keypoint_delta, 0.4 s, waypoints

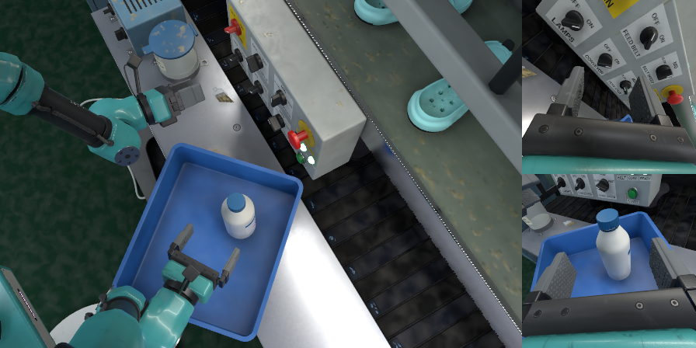R -107 918 199, 45 21 87, 89 0 -46, 94. L -159 911 539, 87 12 47, 41 -70 -58, 59. Camera 1117, -1 94 35, 100 1 0

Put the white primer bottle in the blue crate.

R499498499500500499501499499
